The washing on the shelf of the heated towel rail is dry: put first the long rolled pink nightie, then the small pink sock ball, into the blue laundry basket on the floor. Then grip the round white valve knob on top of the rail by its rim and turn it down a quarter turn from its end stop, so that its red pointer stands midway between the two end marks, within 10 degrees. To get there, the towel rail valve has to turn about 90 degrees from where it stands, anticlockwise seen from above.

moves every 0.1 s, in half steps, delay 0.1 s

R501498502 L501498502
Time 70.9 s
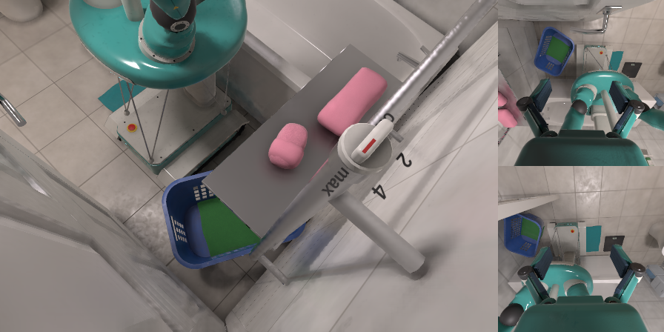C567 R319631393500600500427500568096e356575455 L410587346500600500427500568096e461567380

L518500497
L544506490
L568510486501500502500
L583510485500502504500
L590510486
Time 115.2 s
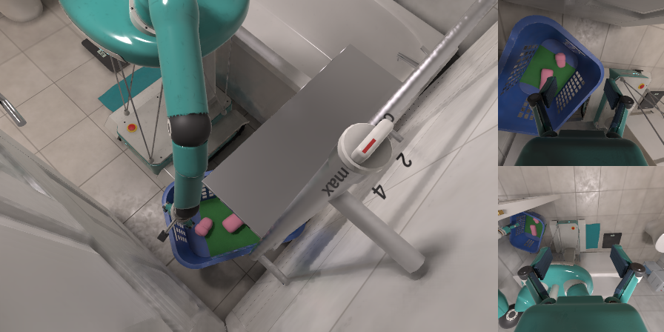C567 R319606393500600500427500568096e356550455 L462771310477597508421477557081e482646332

L460400478503502501500
R503494501 L467398477
L471396478501502502500
L477392481498502501500
L481390486496500502500
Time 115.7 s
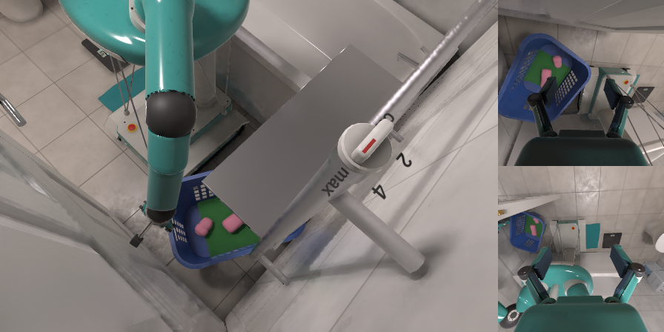C567 R319606393500600500427500568096e356550455 L453746304478597509422476558080e478625327

R501496502 L488392488497498503500
L495394489497498503500
L502394490495498504500
L505392491494498502500
L510388492494498502500
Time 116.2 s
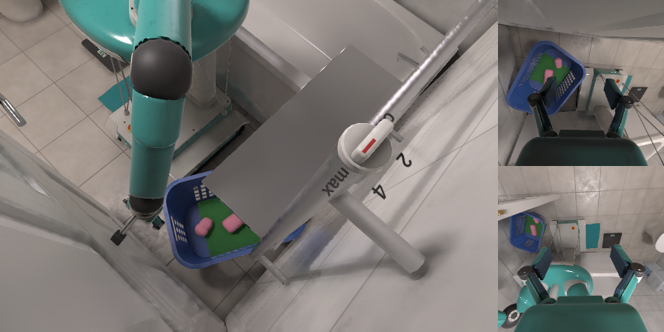C567 R319606393500600500427500568096e356550455 L450717301476597505422477558081e479598330

L517388493493498505500
L521392493492496506500
L522394495491496504500
L523394497491496504500
L524394501491496504500
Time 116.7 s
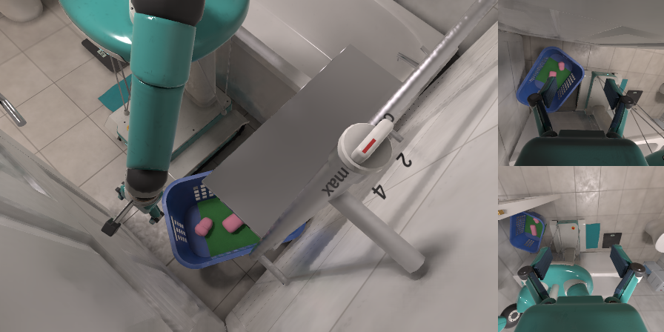C567 R319606393500600500427500568096e356550455 L455684299472596495420480557081e485569345

L529396501491496504500
L533396501489496505500
L539396499489496505500
L540394496490496507500
L540394496488496507500
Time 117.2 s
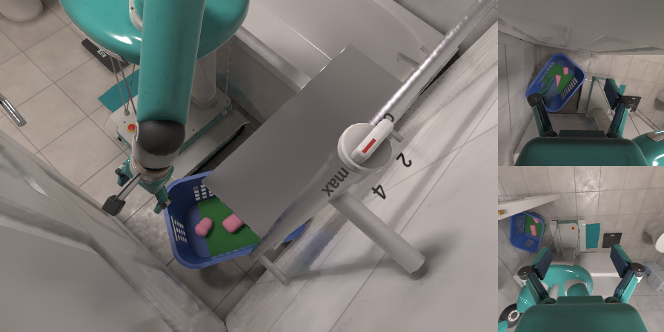C567 R319606393500600500427500568096e356550455 L464656299469594484419482556081e490553364

L539396501487494505500
L540398503487494505500
L542396502487494505500
L544398501487494505500
L546400502484494504500
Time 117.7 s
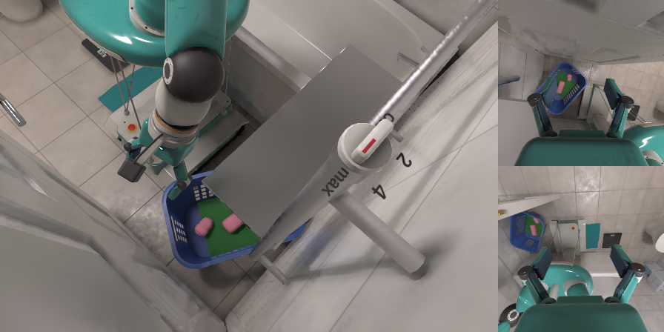C567 R319606393500600500427500568096e356550455 L475627299465589470417485553081e492543382

L552402504484494504500
L554404505485494506500
L554404503483494507500
L554402503483494505500
L557402502483492505500
